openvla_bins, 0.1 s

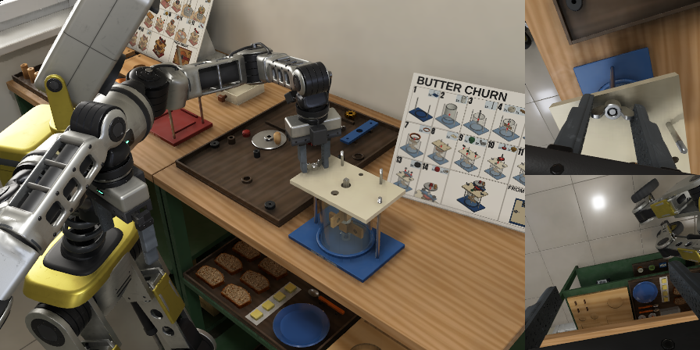R -212 100 988, 7 81 58, -71 -37 60, 110. L 115 -24 1382, 8 81 58, 96 -21 17, 39. Base. Camera 970, -7 -81 -58

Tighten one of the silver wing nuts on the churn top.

128 128 128 128 128 128 255 128 128 128 131 161 151 84 128 128 128
